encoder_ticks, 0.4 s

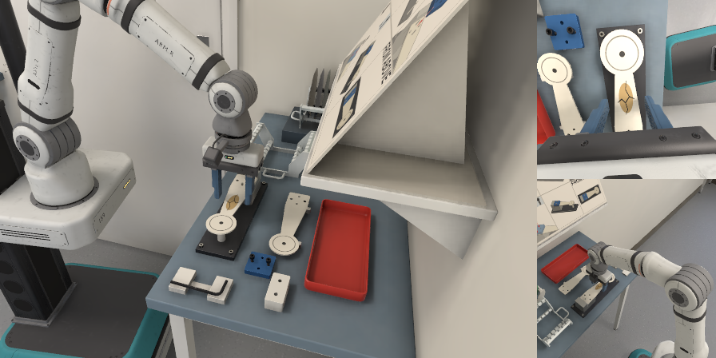R joints 14 18 104 0 58 83, 537 -121 69, -1 0 -100, -99 13 1, 56. Torso joints 371. Camera 663 -742 553, -7 82 -57, 99 12 4
2210,2258,3230,2047,2712,2995,56,371

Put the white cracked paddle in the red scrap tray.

2210,2265,3239,2047,2696,2996,56,371
